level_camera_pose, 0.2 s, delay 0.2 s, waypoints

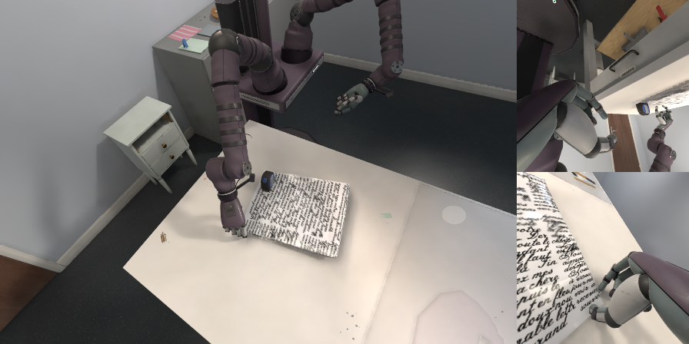R -168 840 352, 0 100 0, 19 0 -98, 13, tips 16 22 140, 15 66 140, 6 35 80, -9 32 70, -22 32 62. L 241 740 809, -76 -23 -61, 40 -90 -15, 16, tips 15 -19 139, 15 -65 141, 6 -35 80, -9 -32 70, -22 -32 62. Camera 1754, -11 81 57, 99 13 0
R458710338500600500519500402013t500500500i500500500m500500500r500500500l500500500 L560685452424477439540410485016t500500500i500500500m500500500r500500500l500500500

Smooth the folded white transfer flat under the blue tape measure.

R458711338499600506519506402010t500503500 L560685452424476439540410485016r500499500l500499500
